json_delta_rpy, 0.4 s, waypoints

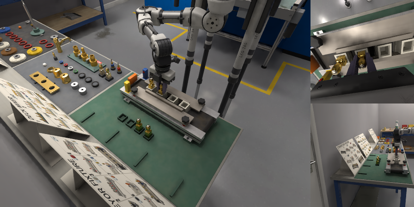R 582 -57 115, 0 0 -100, 1 100 0, 21. Base. Camera 1120 324 715, -54 -42 -73, -61 79 0

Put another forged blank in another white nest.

{"arm": {"position": {"x": 0.3, "y": 0.1, "z": -1.4}, "rotation": {"roll": -0.1, "pitch": 0.1, "yaw": 0.0}, "grip": 0.33}, "base": {"forward": -0.1, "left": -0.1, "turn_left": 0.0}}
